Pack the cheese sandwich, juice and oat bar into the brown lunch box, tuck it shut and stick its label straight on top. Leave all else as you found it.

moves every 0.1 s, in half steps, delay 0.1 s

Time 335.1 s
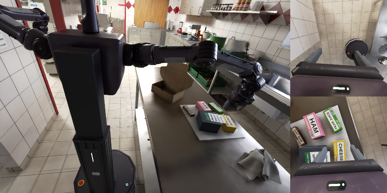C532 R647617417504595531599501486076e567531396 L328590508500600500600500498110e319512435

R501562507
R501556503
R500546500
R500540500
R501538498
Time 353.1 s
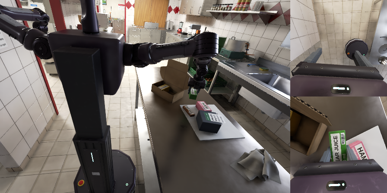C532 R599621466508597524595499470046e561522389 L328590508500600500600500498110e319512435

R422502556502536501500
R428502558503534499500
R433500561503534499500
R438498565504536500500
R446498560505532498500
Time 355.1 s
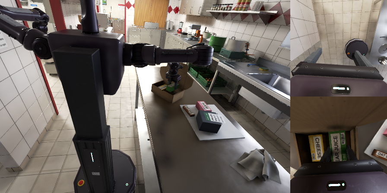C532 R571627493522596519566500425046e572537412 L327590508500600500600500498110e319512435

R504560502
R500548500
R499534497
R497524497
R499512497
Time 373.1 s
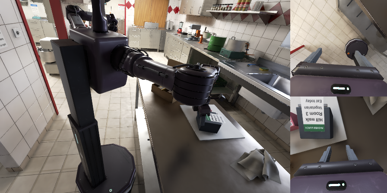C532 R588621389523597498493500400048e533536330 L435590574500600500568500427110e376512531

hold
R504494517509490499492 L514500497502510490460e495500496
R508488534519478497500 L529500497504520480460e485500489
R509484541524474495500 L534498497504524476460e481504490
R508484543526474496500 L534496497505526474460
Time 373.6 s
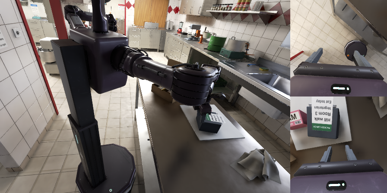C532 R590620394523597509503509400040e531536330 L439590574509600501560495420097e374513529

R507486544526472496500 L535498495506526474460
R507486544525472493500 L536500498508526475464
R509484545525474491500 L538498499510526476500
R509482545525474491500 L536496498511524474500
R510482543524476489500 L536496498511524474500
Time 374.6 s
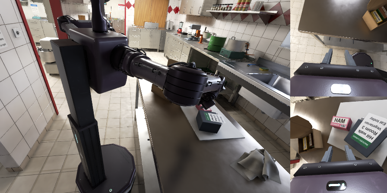C532 R595611419520576562553545428040e526534327 L460589574555584506514498401040e361529526

R509482541524480484500 L534494497519520475500
R509482541525480482500 L534496497519518475500
R508478543526480480500 L534496497519518475500
R508478543526482480500 L536494498521518476500
R506478542526482480500 L538492497522518474500
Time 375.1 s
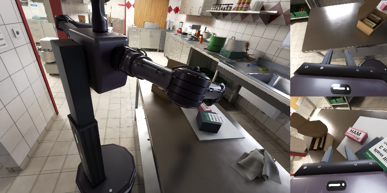C532 R597606431517555582573549452040e529537328 L470588573573568508496515401040e359528523

R508480543526480480500 L542494494522518474500
R508482543524478480500 L546498489521518476500
R507484544519478480500 L554500486518520477500
R508486547517476479500 L569502479516524478500
R510486548516474478500 L583506474510526481500
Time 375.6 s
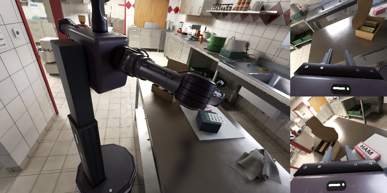C532 R600601443507534594588542479040e537542333 L484588571587549504484536408040e360534526

R508488547513474479500 L592510467499528487500
R507490546510472481500 L594512462489530495500
R505494544506470481500 L589512459484530502500
R507496540503468482500 L583514457482530507500
R505498539501468483500 L581514456480530511500
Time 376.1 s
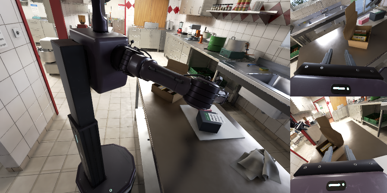C532 R602599456486525596597525508040e548549344 L510591563588542476462532413040e379560539

R505500539500468485500 L581512456480530511500
R504500536499466487500 L580514456480528511500
R504498536499466487500 L576516458482528512500
R507496535499468487500 L574516459482528512500
R507498535501468487500 L570514462482526512500e652440490
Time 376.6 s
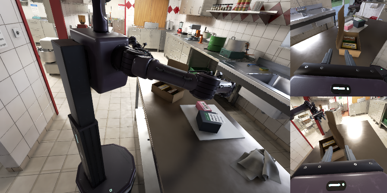C532 R604599467460528587592512539040e559552363 L533596552572543445436511424040e415566546

R505498535501466487500 L556510471487520510500
R503498534503466488500 L534502486495512507500
R500496530503472488500 L513500490
R496498524502478490500 L499498497
R494496515502486494500 L492500499498500499500
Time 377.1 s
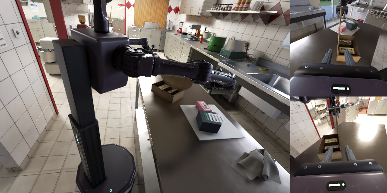C532 R607600476439532573577501564040e565550392 L545598547561542433426500433040e443554543

L493500495
hold
hold
hold
hold
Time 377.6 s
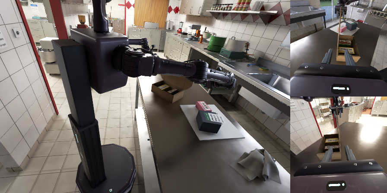C532 R606600477437532570574500567040e565552399 L544598547561541432426500433040e443554543

R492496499 L493498497
R490494498 L490498493
R490494498
hold
hold
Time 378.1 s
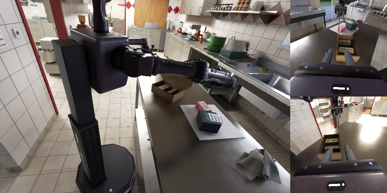C532 R606599477437532571574500567040e565551398 L544598546561541432426500433040e442555543

hold
R485502515500500500482 L513512484500500500482
R473508532 L531526472
R467512542 L538528462
R465514542 L534524460
R464514539 L526518463
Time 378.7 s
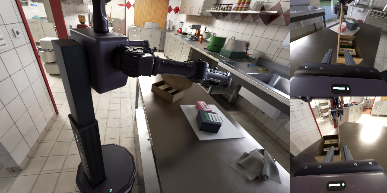C532 R602601483437532570574500567022e565551399 L550603542561541432426500433033e447557540

R464512533 L515514469
R469508526 L505504483
R477506518 L497502492
R487502510
R492500503
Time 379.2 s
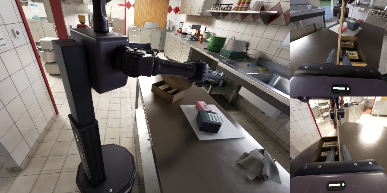C532 R594605492437532570574500567022e565553399 L555606536561541432426500433022e450560538

hold
hold
hold
R496496498
R496496498500500500497 L494498498500500500497
R496498498500500500509 L494498498500500500496
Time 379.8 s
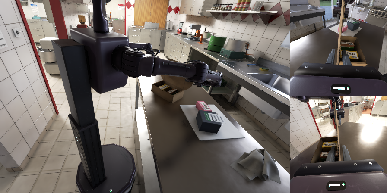C532 R594605492437532571574500567022e565553399 L555606536561541432426500433022e450560538

L495498496500500500509
L493498495
R496498498500500500497 L493498495500500500497
hold
hold
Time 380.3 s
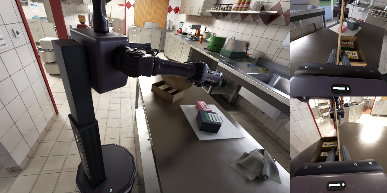C532 R594605492437532570574500567021e565553399 L555606536561542432426500433019e450560539

R494496500 L494498498500500500497
R494496500500500500509 L494498498500500500497
R496496498500500500497
R496498498
L495498496500500500497
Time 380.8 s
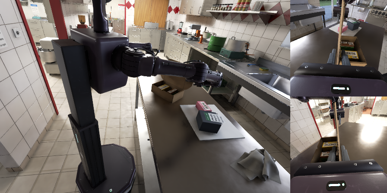C532 R594605492437532570574500567019e565553399 L555606536561542432426500433018e450560538

R494498500500500500497
L495498496500500500497
R496498498500500500497
hold
R496498498501500498497 L493498497501500498497
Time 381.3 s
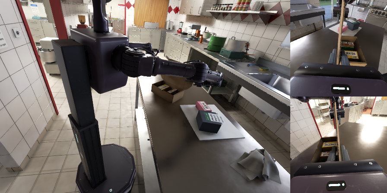C532 R594605492436532570574501567017e565553400 L555606536561542432426500433015e450559538

hold
R494496498500500500497 L493498495500500500497
hold
R496496500500500500497 L495498496500500500497
R496498500500500500497
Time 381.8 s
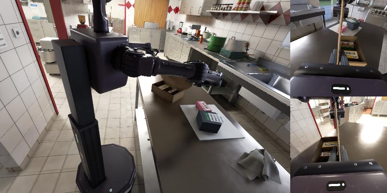C532 R594605492436532570574500567004e565553399 L555606536561542432426500433012e450560539

R496498500500500500497 L495498496500500500497
hold
R494498498498500499497 L494498498500500500497
R494498498498500499497
hold
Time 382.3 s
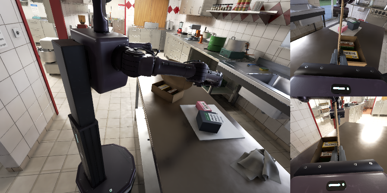C532 R594605492436532570574501567003e565553400 L555606536561542432425500433003e450559539

hold
hold
hold
hold
hold
R494500500499506497500 L496500494500494500500
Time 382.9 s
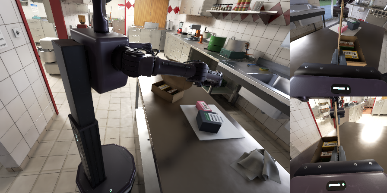C532 R594605492436532570574501567002e565553400 L555606536561542432425500433002e450559538

R494502498494516493509 L494500493502486501500
R493506497489522491500 L492502492503478503500
R493508497481528488500e501474442 L492502492505472504500
R493508497477530488500 L493502495504470506500
R493506495480530491500 L493502495504468506500
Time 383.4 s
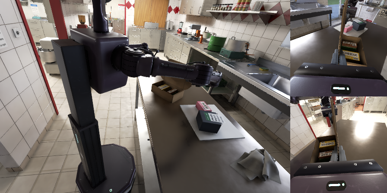C532 R594606492450539577584500554003e565550387 L554606536570544443437501423003e437569541

R493506495482530492500 L495502496504468506500
R493506495482532492500 L495502496503470508500
R493504495481532494500 L495502496503470508500
R493506495480530496500 L496502498503468508500
R493506495479530498500 L496502498503468508500
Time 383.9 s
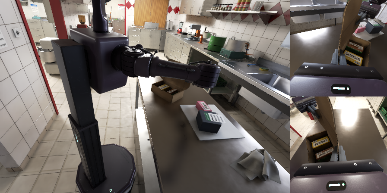C532 R593607491477556580596500527003e563546374 L553606535581549467462500408003e424578541

R492506494481530499500 L496502498503470508500
R492506494481530499500 L496502498501470507500
R492506494480530500500 L497502497501470509500
R491506496478530501500 L497502497501468509500
R491506496478530501500 L495502496501468509500
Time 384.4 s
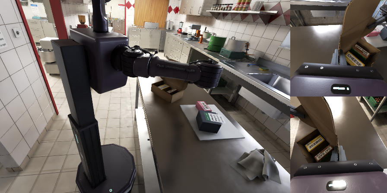C532 R592608490501569573600500499003e562544371 L553607534584554492490500400003e420582539

R490506498480530502500 L497504497501470509500
R490506498481530505500 L496504498501470509500
R490506498481530505500 L496504498501470509500
R488504497481530505500e509480551 L497504497501470509500
R486504498482532506500 L495506496499468508500
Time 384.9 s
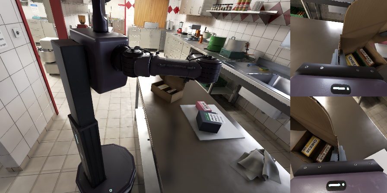C532 R590609489517581556595501470003e564541377 L553607532579559516520500402003e424585537

R486504498483532504500 L493506495500468506500
R484506497485532505500 L494506493502468505500
R484506497487534505500 L494508493501468503500
R482508497491534505500 L493510491499466502500
R479508498497534503500 L490512487498466504500
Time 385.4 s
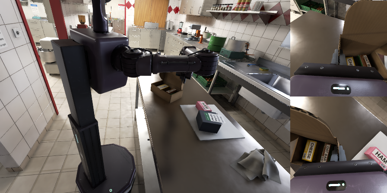C532 R588610488528588538581499442003e565537388 L553607530569560539549501413003e432588533

R476512494503530497500 L483518484496472505500e531518472
R475518487513520490500 L476524479496480505500
R475524483518512484500 L474530478499488502500
R474530480522506479500e499518461 L474536478501496498500
R473534482523506477509e498524464 L478540484503504497500
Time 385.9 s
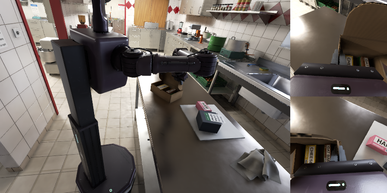C532 R582613485543582537566500425003e565540388 L548611525559560554568499427003e437591530

R471538481522510479500e498532475 L485542489505512498500
R470542483522512479500e497532488 L492544494507514499500
R469542487520512478500e499530502 L496544498505514498500
R471536486517512479500e501520513 L496540498505514498500
R477528488514510482500 L496536498504512500500
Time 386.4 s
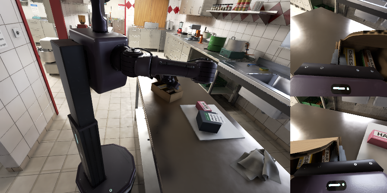C532 R576622481564561547558501419003e565547383 L544620522568554550561497421002e432575541

R484520491510506487500 L496526498502508501500
R492508494 L498516499
hold
hold
L498498499500500500500
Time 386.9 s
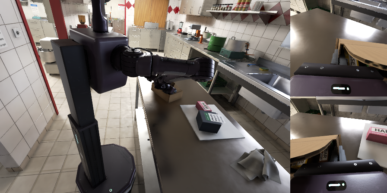C532 R573626479573550547554501416003e565546388 L544625522572551547556498417003e432569543

hold
hold
hold
R498500499502500501507 L499500497500500500538
L499502497
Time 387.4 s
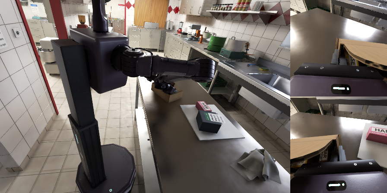C532 R573626479572551547554501416003e565546387 L544625523572551547556498417002e432569543

L500504496501500503500
R498498499 L500506496500500504500
hold
hold
hold
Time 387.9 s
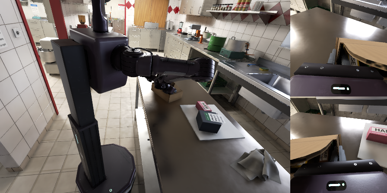C532 R573626479572551547554501416002e565546387 L544626522571552547556499417024e432570543

hold
hold
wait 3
L496498498
L482488492
L462474482
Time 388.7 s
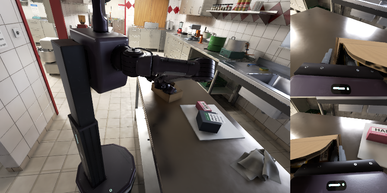C532 R573626479572551547554501416002e565546387 L544625522571552547556499417040e432570543

L447462477504504502500
L439454479507510505500
L447456486509518508500e447488512
L461466494515524511500
L473468502519528512500
